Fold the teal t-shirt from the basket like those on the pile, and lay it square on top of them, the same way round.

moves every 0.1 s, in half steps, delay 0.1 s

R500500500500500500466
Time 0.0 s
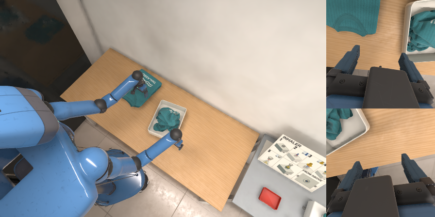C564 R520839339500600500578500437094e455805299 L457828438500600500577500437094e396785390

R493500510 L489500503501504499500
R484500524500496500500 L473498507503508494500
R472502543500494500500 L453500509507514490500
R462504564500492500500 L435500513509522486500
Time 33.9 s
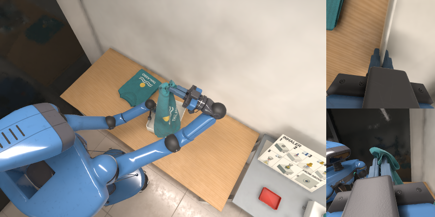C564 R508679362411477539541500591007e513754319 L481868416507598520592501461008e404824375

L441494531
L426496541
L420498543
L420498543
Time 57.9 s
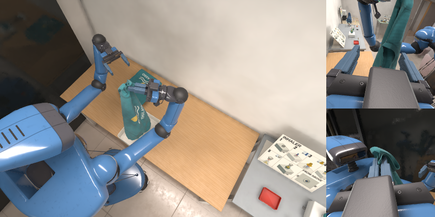C564 R463679362403478507508500600007e499767341 L443715412559509419419500441094e390781427

L499500499500500500500 E497491
E489470
E482449
E480444
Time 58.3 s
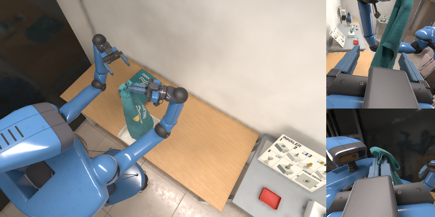C564 R462679362403478507508500600007e499767341 L443715412558509419419500441094e390781427

E485459
hold
hold
hold
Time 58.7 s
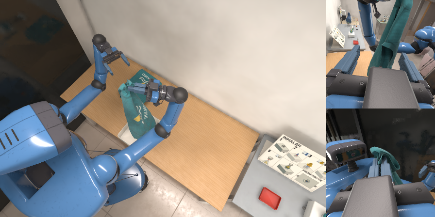C564 R462679362403478507508500600007e499767341 L443715412558509419419500441094e390781427

hold
hold
hold
hold
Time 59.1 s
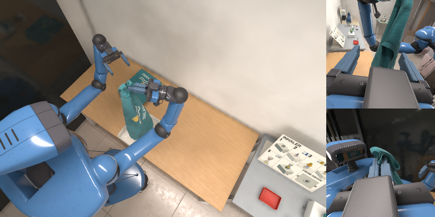C564 R462679362403478507508500600007e499767341 L443715412558509419419500441094e390781427

hold
hold
hold
hold
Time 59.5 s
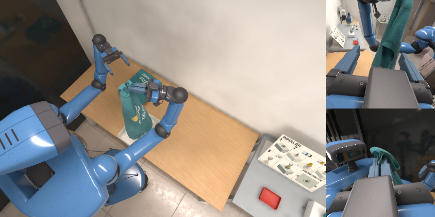C564 R462679362403478507508500600007e499767341 L443715412558509419419500441094e390781427

hold
hold
hold
hold
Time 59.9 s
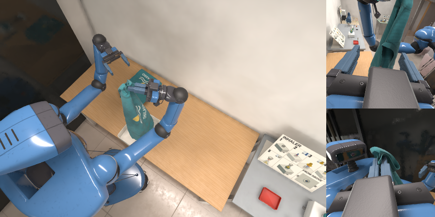C564 R462679362403478507508500600007e499767341 L443715412558509419419500441094e390781427

hold
hold
hold
hold
hold
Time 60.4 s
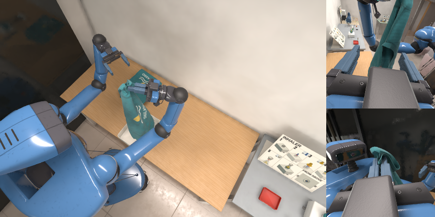C564 R462679362403478507508500600007e499767341 L443715412558509419419500441094e390781427

hold
hold
hold
hold
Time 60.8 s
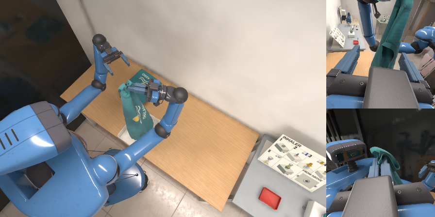C564 R462679362403478507508500600007e499767341 L443715412558509419419500441094e390781427

hold
hold
hold
hold
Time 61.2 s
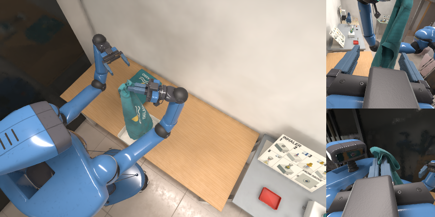C564 R462679362403478507508500600007e499767341 L443715412558509419419500441094e390781427

hold
hold
hold
hold
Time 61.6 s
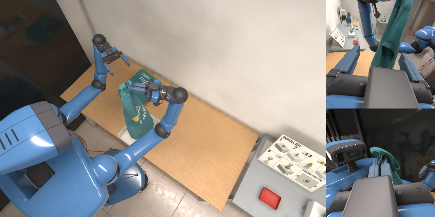C564 R462679362403478507508500600007e499767341 L443715412558509419419500441094e390781427

hold
hold
hold
hold
hold
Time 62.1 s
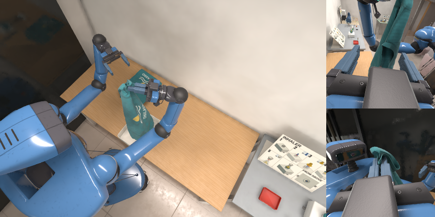C564 R462679362403478507508500600007e499767341 L443715412558509419419500441094e390781427

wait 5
L500498497
L503490487498504499500
L507480471498506499500
L510470455496510499500
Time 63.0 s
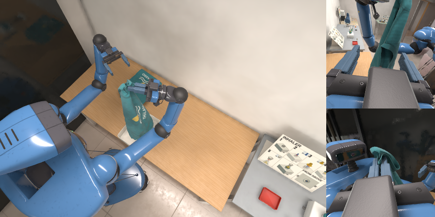C564 R462679363403478507508500600007e499767341 L443714410557508418418500443094e391781427

L511464445494514498500
L513462440495514496500
L514460438495514496500
L513460440496516499500
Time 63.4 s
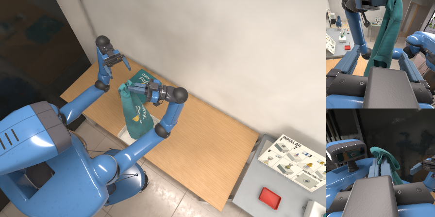C564 R462679362403478507507500600007e499767341 L446706398549504413413500451094e397778424

L513462442494514498500
L511468454495512496500
L508476467497508497500
L502488483
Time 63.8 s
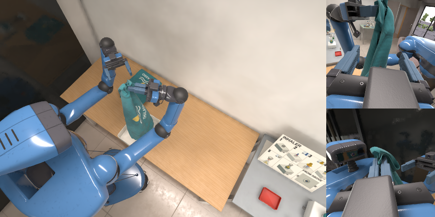C564 R463679362403478507507500600007e499767341 L449699387540500408408500460094e405773419

L498496496
L497500500500500500500
hold
L500500500
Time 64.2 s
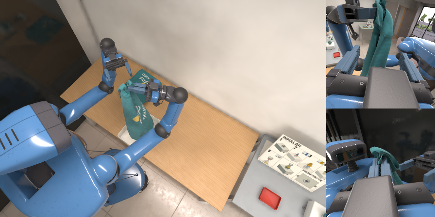C564 R462679362403478507508500600007e499767341 L449698385539500408408500461094e406772418

hold
hold
hold
hold
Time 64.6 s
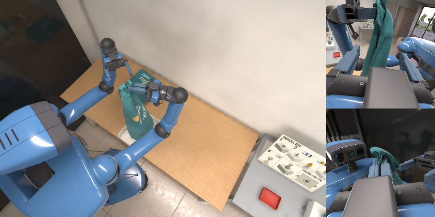C564 R463679362403478507508500600007e499767341 L449698386539500408408500461094e406772418

hold
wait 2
L504498490
L507498480
L512498468
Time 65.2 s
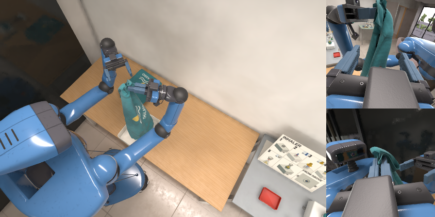C564 R462679363403478507508500600007e499767341 L449698385539500408408500461094e407772417

L516498461
L517500459
L517500459500502500500
L519500461
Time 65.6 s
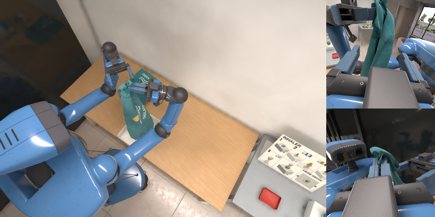C564 R462679362403478507507500600007e499767341 L452698377539500408408500461094e411773413

L517498462
L513498467
L508498475
L502500489
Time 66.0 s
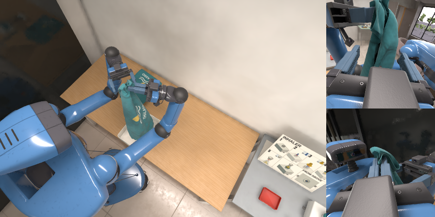C564 R463679362403478507507500600007e499767341 L456698369538500408408500462094e415774408

hold
hold
hold
hold
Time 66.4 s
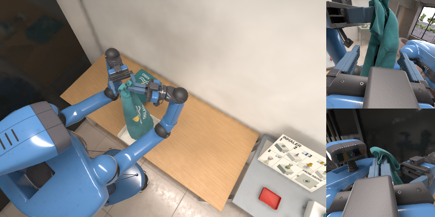C564 R462679362403478507508500600007e499767341 L457698368538500408408500462094e416774407

L500498497501500498460
L500498497501500498460
L498500499500500500460
hold
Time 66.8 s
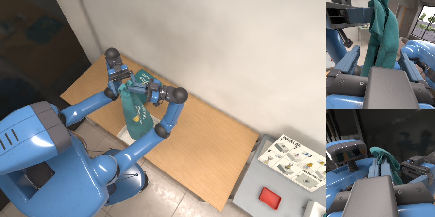C564 R462679362403478507508500600007e499767341 L457698367538500408408501462086e416774407

L500500500500500500460
L500498500500500500460
L498498499500500500490
L498498499500500500490
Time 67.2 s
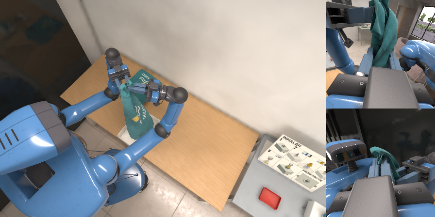C564 R462679362403478507508500600007e499767341 L457698368538500408408500462028e416774407

L498500499500500500490
L498500499500500500490
L498500499500500500490
L500498500500500500490
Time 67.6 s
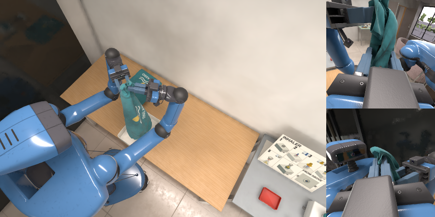C564 R462679362403478507508500600007e499767341 L457698368538500408408500462038e416774407

L500498500500500500490
L498500499500500500490
L498500499500500500490
hold
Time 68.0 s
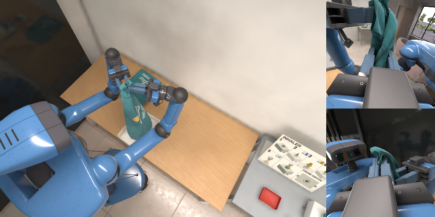C564 R462679362403478507508500600007e499767341 L457698368538500408408500462030e416774407

L498498499500500500490
L498500499500500500490
L498500499500500500492
L500500500500500500495
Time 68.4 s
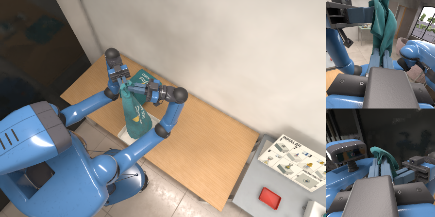C564 R462679362403478507508500600007e499767341 L457698368538500408408500462008e416774407

hold
hold
hold
hold
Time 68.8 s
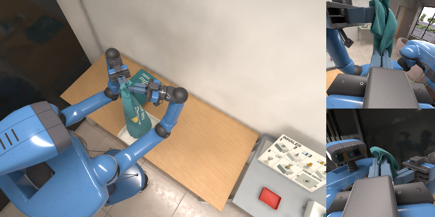C564 R462679362403478507508500600007e499767341 L457698368538500408408500462007e416774407

hold
hold
L497498497
hold
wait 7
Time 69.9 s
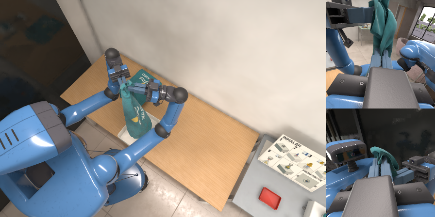C564 R463679362403478507508500600007e499767341 L457698368538500408408500462007e416774407

hold
hold
hold
hold
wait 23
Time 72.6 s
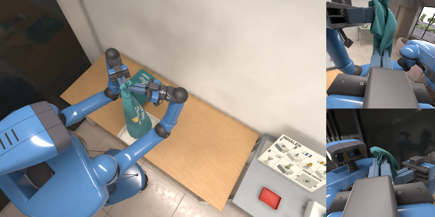C564 R463679362403478507508500600007e499767341 L457698368538500408408500462007e416774407

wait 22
L498498499
R498492499e500494500 L498490499e500490500
R498478499e500480500 L498478499e500478500
R498466499e500468500 L498468499e500466500
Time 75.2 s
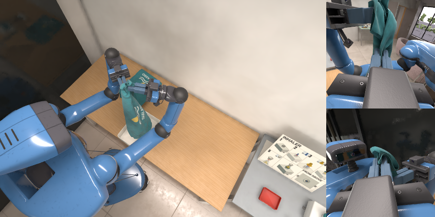C564 R463678362403478507508500600007e499766341 L457697368538500408408500462007e416773407

R498456499e500458500 L498458499e500458500
R498446499e500448500 L498448499e502448501
R498446499e502448501 L498446499e502446501
R498452499e500456500 L498452499e502452501
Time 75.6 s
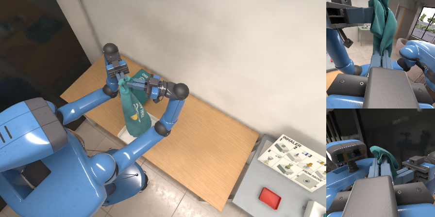C564 R463669362403478507507500600007e499757341 L457688368538500408408500462007e416764407

R498460499e500464500 L498462499e500460500
R500460500e500462500 L500460500e500458500
R500458500e500460500 L500458500e500456500
R498456499e500458500 L498456499e500456500
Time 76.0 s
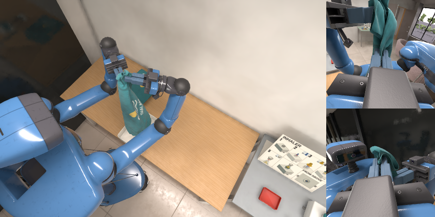C564 R462660362403478507508500600007e499747341 L456679367538500408408500462007e416754407

R497456497e500458500 L498456499e500456500
R498456499e500458500 L498456499e500456500
R498456499e500458500 L498456499e500456500
R498456499e500458500 L498458499e500458500
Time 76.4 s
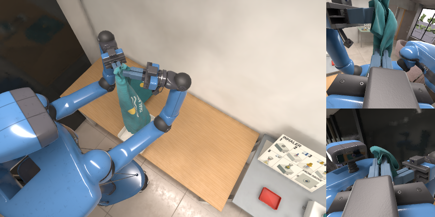C564 R462649362403478507508500600007e499738341 L457668367538500408408500462007e416744407

R500462500e500464500 L498464499e500462500
R500474500e498476499 L498474499e498474499
L500488500
R498496499
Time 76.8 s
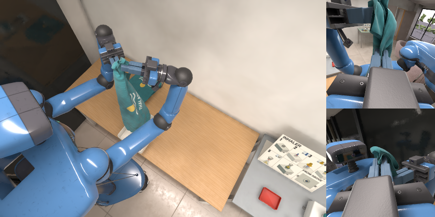C564 R462642362403478507508500600007e499730341 L456660367538500408408500462007e416737407

hold
hold
hold
hold
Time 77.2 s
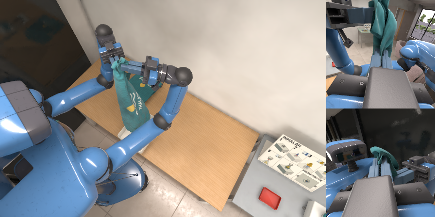C564 R462641362403478507508500600007e499730341 L457660368538500408408500462007e416737407

hold
hold
B500496500
B500490501
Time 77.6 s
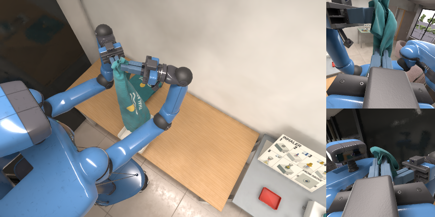C564 R462641362403478507508500600007e499730341 L457660367538500408408500462007e416737407

B500483502
B500477502
B500471502
B500466502
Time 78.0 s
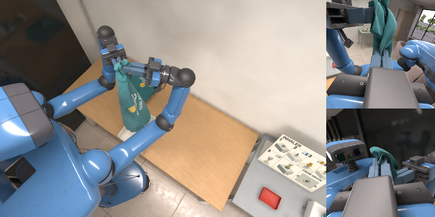C564 R466641360403478507507500600007e504730337 L460660365539500408408500461007e421737403

B500461503
B500456504
B500452504
B500449504
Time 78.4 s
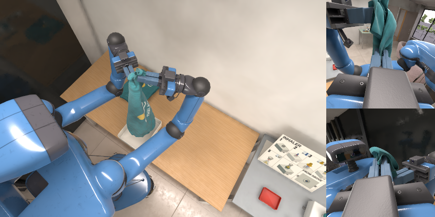C564 R480641349403478506506500600007e517730328 L474660354540500408408500460007e433737393

B501446505
B501443505
B500441505
B500440505
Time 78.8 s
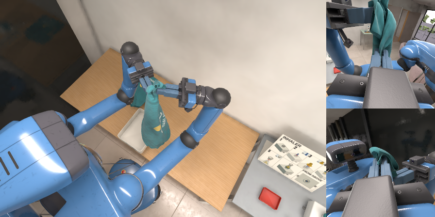C564 R498641335403478505505500600007e535730315 L492660340541500409409500459007e450737379

B500441505
B500441505
B500442505
B501444504
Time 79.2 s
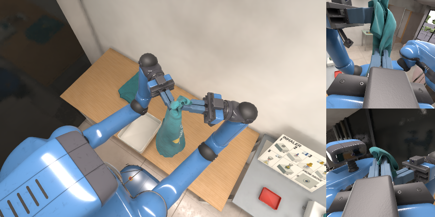C564 R518641320403478503503500600007e556730301 L512660325542500409409500458007e469737363

B500446504
B500449504
B500453504
B501457504
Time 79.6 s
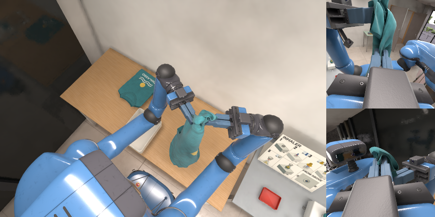C564 R537641307403478502502500600007e574730288 L531660312544500410410500456007e487737349

B500461503
B500467503
B500472502
B500478502
